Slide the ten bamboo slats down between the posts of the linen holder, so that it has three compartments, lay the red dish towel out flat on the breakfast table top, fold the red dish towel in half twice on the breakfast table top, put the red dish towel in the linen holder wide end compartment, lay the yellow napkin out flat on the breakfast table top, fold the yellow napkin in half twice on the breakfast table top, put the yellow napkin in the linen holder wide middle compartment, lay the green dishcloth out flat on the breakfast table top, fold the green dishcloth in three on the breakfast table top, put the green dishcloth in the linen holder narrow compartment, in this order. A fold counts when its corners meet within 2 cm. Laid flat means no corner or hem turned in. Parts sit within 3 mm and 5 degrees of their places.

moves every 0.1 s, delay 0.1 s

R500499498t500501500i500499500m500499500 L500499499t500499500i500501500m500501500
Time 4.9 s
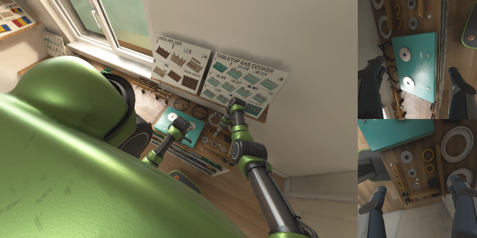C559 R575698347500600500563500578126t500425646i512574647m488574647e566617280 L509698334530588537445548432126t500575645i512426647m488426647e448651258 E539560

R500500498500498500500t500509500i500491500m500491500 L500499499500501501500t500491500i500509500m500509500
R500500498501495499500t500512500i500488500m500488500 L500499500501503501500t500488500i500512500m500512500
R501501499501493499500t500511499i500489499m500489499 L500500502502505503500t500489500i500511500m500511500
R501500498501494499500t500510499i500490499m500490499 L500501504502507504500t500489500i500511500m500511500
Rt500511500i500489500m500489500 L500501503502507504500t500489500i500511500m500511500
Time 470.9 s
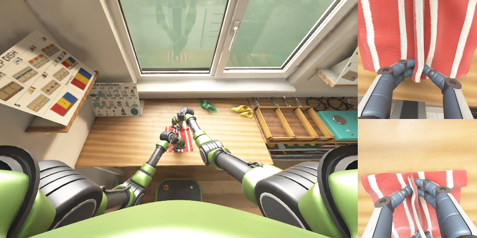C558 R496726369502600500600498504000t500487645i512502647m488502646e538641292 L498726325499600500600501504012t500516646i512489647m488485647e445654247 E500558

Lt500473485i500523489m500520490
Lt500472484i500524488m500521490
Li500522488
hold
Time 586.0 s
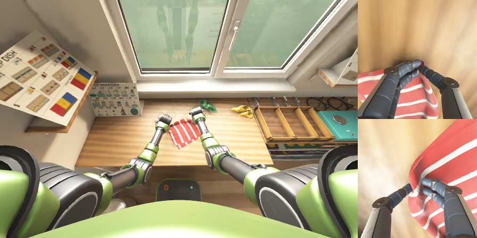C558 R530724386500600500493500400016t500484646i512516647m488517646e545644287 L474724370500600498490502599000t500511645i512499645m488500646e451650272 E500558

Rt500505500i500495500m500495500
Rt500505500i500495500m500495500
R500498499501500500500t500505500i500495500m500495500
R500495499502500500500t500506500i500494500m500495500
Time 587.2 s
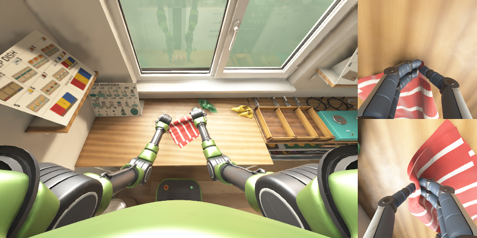C558 R531713385501599516493516402002t500489647i512508648m488508649e547650274 L474724370500600498490502599000t500511645i512499645m488500646e451650272 E500558

R500482496508500499500t500532479i500472485m500473485
R500488498
hold
hold
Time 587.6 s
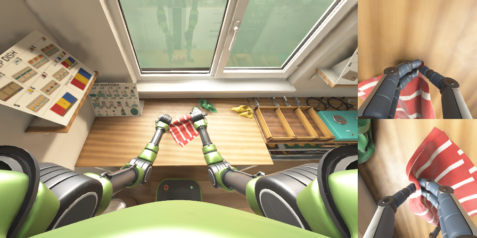C558 R530707384502597525493525404000t500490646i512507648m488508648e548651268 L474724370501600498490502599000t500511645i512499645m488500646e451650272 E500558

hold
hold
R502499499
R502497496 L499496497
R502495493499500500500 L499492495
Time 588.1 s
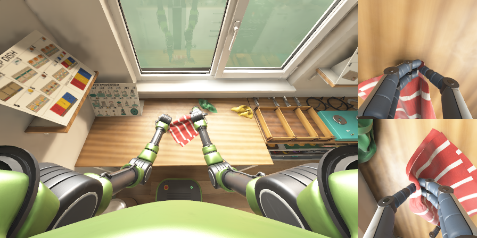C558 R530706383502597526493526404000t500490646i512507648m488508648e548651268 L474724370501600498490502599000t500511645i512499645m488500646e451650272 E500558

R502491489498500500500 L499486493
R502487485497501500500 L499481491
R502484481496501501500 L499474489
R502481477496501501500 L499468486
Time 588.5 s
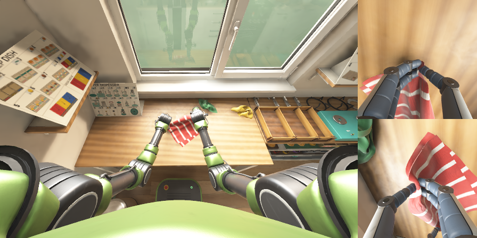C558 R531703380502597524493524403000t500490646i512507648m488508648e549652266 L474720368500600499490502599000t500511645i512499645m488500646e451651270 E500558

R502479474495501501500 L500464485
R503478472495501500500 L500462485
R502479471494501500500 L500460485
R502480471495501500500 L499460485
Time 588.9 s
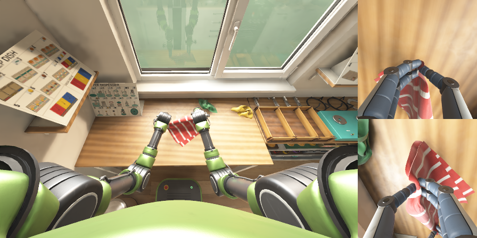C558 R531697372502598519491519402000t500490646i512507648m488508648e550653261 L474709364500600499490501599000t500511645i512499645m488500646e450652265 E500558

R501482470495500500500 L499461485
R501483468495500501500 L499462483
R501486466 L500467478
R501488465496501500500 L500471472
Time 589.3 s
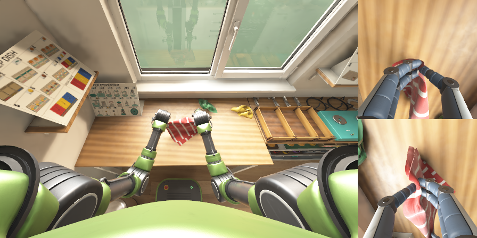C558 R532692363501599514491514401000t500490646i512508648m488508648e551654256 L474697359500600499490501599000t500511645i512499645m488500646e449653262 E500558

R501490464497501500500 L500475468
R501491465497501500500 L500477465
R501491465497500500500 L500478465
R501491465497500500500 L500480464
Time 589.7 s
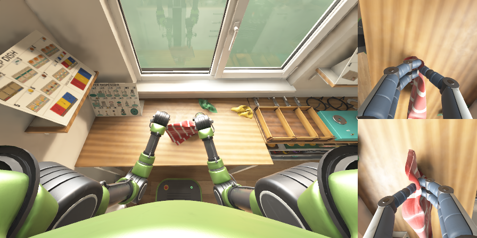C558 R532689352501599511490511401000t500490646i512508648m488508648e553654249 L474689350500600499490501599000t500511645i512499645m488500646e447654255 E500558

R501490466497500500500 L500480465
R501491466496501500500 L501480465
R500490466 L501479466
R499490465497500501500 L501480465
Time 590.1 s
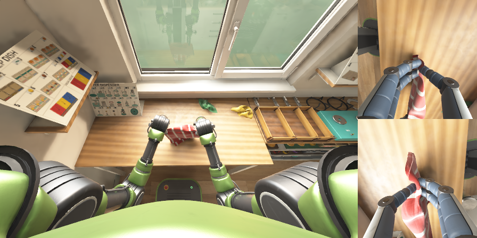C558 R533686342501600507490508401000t500491646i512508648m488508648e555654241 L474682339500600499490501599000t500511645i512499645m488500646e445654248 E500558

R499490465497500501500 L500480465
R499490465497500501500 L499480465
R500491466497501500500 L498479465
R500491466497500500500 L498479466
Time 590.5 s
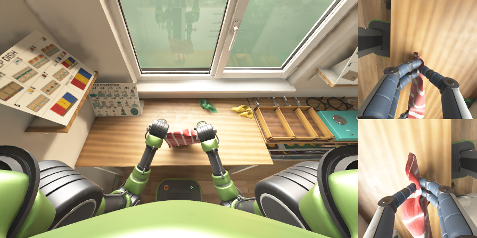C558 R532683331500600505490505401000t500491646i512508648m488508648e558654234 L474676329500600499490501599000t500511645i512499645m488500646e441654241 E500558

R501492465497500500500 L498482464
R501493465497500500500 L499486463
R501497464 L500493461
R501501466 L500499460
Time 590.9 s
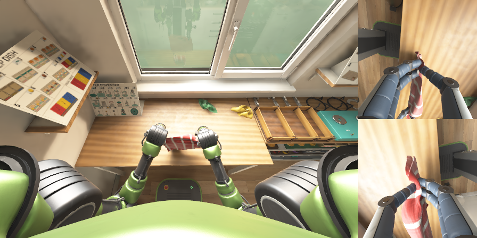C558 R532680320500600502490502401000t500491646i512508648m488507648e561652227 L474671318500600499490501599000t500511645i512499645m488500646e438654235 E500558

R500505465 L499504459
R500507465499500500500 L498506459
R500508465 L498506459
R500508465 L499506459
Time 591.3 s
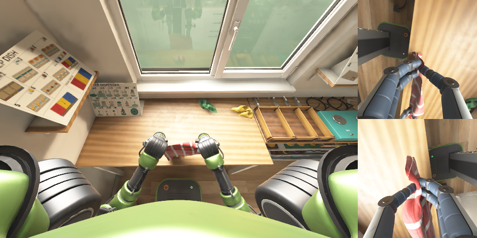C558 R533682310500600501489501401000t500491646i512508648m488507648e567649219 L474672305500600499490501599000t500511645i512499645m488500646e430652227 E500558

R500509466 L500510461
R500510466 L500516465
R500512467 L500525474
R500516469 L501532483
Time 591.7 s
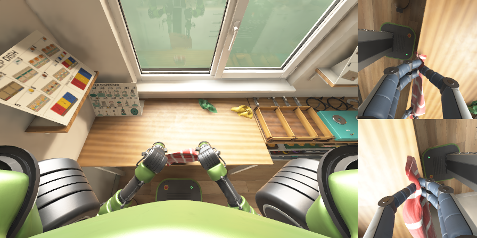C558 R532685299500600500489500401000t500491646i512508648m488507648e576645211 L474675293500600499490501599000t500511645i512499645m488500646e418648220 E500558

R500523475 L501537490
R500529482 L500538494
R500533487 L500536502
R500535491 L500533511
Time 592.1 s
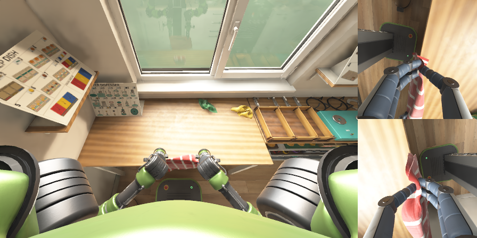C558 R532692291500600500489500401000t500491646i512508648m488507648e586640208 L474687290500600498490502599000t500511645i512499645m488500646e412645218 E500558

R500535495501501500500 L500529522
R500534501503501500500 L500525529
R499529511506502500500 L500522534
R499522520508503499500 L500520536
